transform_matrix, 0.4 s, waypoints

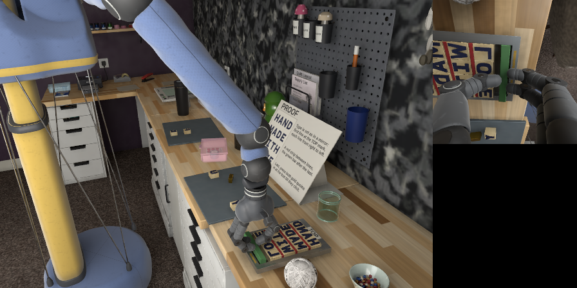R 400 -917 776, 0 4 -100, -99 15 0, 8, tips 0 -18 159, 15 13 160, -15 13 160. Base. Camera -36 -1573 1460, 41 82 -41, 89 -46 -4
matrix: -0.153 -0.988 0.003 0.400 -0.988 0.153 0.035 -0.917 -0.035 0.002 -0.999 0.776; gripper: 0.008; thumb: 0.000 -0.018 0.159; index: 0.015 0.013 0.160; middle: -0.015 0.013 0.160
base: 0.000 0.000 0.000

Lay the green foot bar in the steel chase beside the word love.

matrix: -0.153 -0.988 0.002 0.400 -0.988 0.153 0.034 -0.918 -0.034 0.003 -0.999 0.773; gripper: 0.000; thumb: 0.000 -0.008 0.153; index: 0.015 0.004 0.155; middle: -0.015 0.007 0.156
